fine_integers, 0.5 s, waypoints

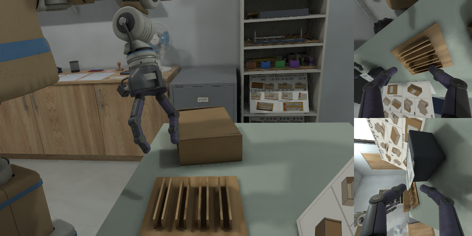R 511 -193 876, 50 84 -21, -10 -18 -98, 29, tips 0 -23 146, 0 23 146. L 402 158 937, 33 -24 -91, 14 97 -21, 69, tips 0 43 146, 0 -43 147. Base. Camera 704 -278 1169, -48 81 -33, 87 49 -7
51091,-19289,87611,-17314,4761,-3891,2916,0,-2319,14609,0,2257,14639,40224,15792,93685,1391,27722,-3286,6938,0,4291,14559,0,-4306,14669,0,0,0

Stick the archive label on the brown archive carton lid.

53139,-17198,87639,-17311,4763,-3886,2939,0,-2344,14630,0,2270,14663,40242,15803,93676,1392,27724,-3285,6986,0,4307,14558,0,-4341,14670,-2,-12,-3
